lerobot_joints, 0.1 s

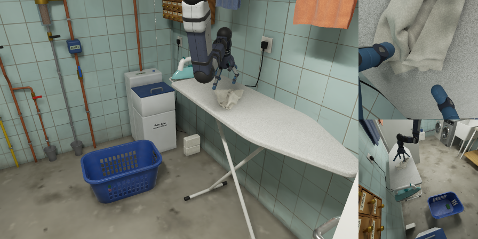R joints -24 11 112 0 -110 -79, 366 164 982, 21 10 -97, -23 97 4, 70, tips 0 -49 147, 114 0 129, 0 37 147, -114 0 129. Torso joints 667. Base. Camera -662 -754 1466, 54 70 -47, 79 -62 -2
{"j1.pos": -24.1, "j2.pos": 11.2, "j3.pos": 112.1, "j4.pos": 0.0, "j5.pos": -109.8, "j6.pos": -79.0, "grip.pos": 47, "thumb_x.pos": 0.0, "thumb_y.pos": -49.2, "thumb_z.pos": 146.5, "index_x.pos": 114.2, "index_y.pos": -0.2, "index_z.pos": 129.2, "middle_x.pos": -0.1, "middle_y.pos": 37.0, "middle_z.pos": 146.7, "ring_x.pos": -114.2, "ring_y.pos": 0.0, "ring_z.pos": 129.1, "t1.pos": 666.6, "forward.pos": 0.0, "left.pos": 0.0, "turn_left.pos": 0.0}

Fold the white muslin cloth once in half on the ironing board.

{"j1.pos": -24.5, "j2.pos": 12.9, "j3.pos": 109.0, "j4.pos": -0.3, "j5.pos": -109.5, "j6.pos": -83.5, "grip.pos": 33, "thumb_x.pos": 0.0, "thumb_y.pos": -38.2, "thumb_z.pos": 146.5, "index_x.pos": 114.1, "index_y.pos": -0.3, "index_z.pos": 129.2, "middle_x.pos": -0.1, "middle_y.pos": 25.0, "middle_z.pos": 146.7, "ring_x.pos": -114.3, "ring_y.pos": 0.0, "ring_z.pos": 129.1, "t1.pos": 666.6, "forward.pos": 0.0, "left.pos": 0.2, "turn_left.pos": 0.0}
